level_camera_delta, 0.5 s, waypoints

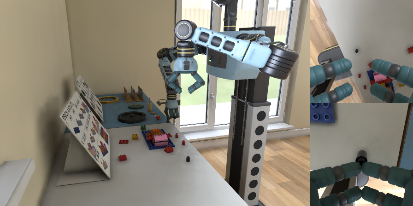R 94 472 1303, 0 100 0, -27 0 96, 0, tips 19 -8 109, 19 8 109, -19 7 108, -19 -7 108. L 106 194 807, 0 100 -1, -100 0 9, 22, tips 19 19 109, 19 -19 109, -19 -19 109, -19 19 109. Base. Camera 511, 0 27 96, 100 1 0

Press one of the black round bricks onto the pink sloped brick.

R501491499500501500501t500501499i500498499m500499499r500501499 L500500500500500500501t500500500i500500500m500500500r500500500 B500500500
